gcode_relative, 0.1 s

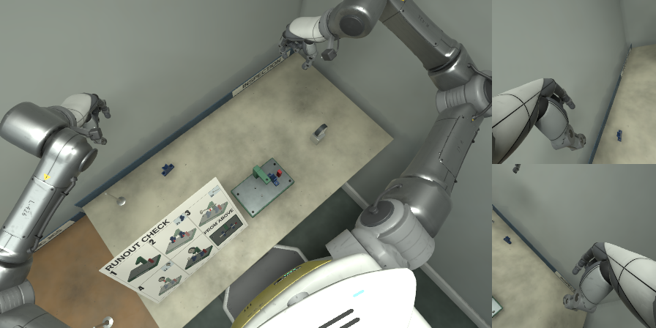R 547 -404 472, 1 0 -100, 96 29 0, 29, tips 13 19 133, 16 82 135, 7 47 80, -11 43 71. L 682 104 468, 0 1 -100, -85 53 1, 37, tips 12 -13 134, 16 -86 136, 6 -47 81, -11 -44 72. Base. Camera 197 -1 1118, 28 -18 -94, -59 -81 -2

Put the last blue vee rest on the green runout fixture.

T1 G91 G1 X0.3 Y0.0 Z-0.1 A0.0 B0.0 C0.0 S28.9
T2 G91 G1 X0.8 Y-2.6 Z-15.6 A-0.1 B0.1 C-3.2 S32.0
T2 M100 (thumb) 0.1 2.0 0.0
